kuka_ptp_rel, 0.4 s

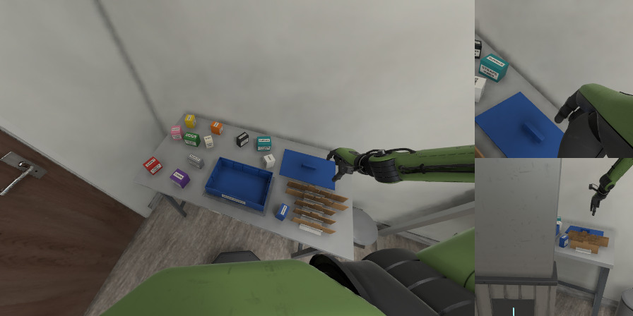R joints -52 111 113 -24 119, 440 -391 200, 3 7 -100, 99 -12 2, 53, tips 15 0 124, 16 93 125, 6 44 75, -10 40 66. Torso joints 848. Base. Head -3 56. Camera 122 -4 771, 56 -3 -83, -6 -100 0

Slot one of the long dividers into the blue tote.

PTP_REL {A1 2.37, A2 -18.36, A3 7.25, A4 -11.13, A5 -1.02}
GRIP(23.5)
SET_thumb({thumb_x 0.0, thumb_y 15.3, thumb_z -0.3})
SET_index({index_x 0.0, index_y -16.1, index_z -0.3})
